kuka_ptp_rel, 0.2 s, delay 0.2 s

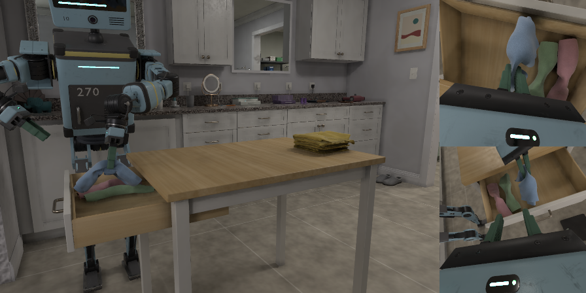R joints 89 60 -71 98 114 -57 120, 522 -222 884, 10 71 -69, 99 -13 0, 42. L joints 102 4 -94 60 76 -60 147, 615 -38 781, 21 -23 -95, -98 0 -21, 9. Torso joints 406. Base. Camera 1630 -150 1017, -87 45 -18, 46 89 -1

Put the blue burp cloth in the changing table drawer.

L: PTP_REL {A1 -0.07, A2 -1.58, A3 -1.32, A4 -1.70, A5 -1.43, A6 -1.06, A7 0.88}
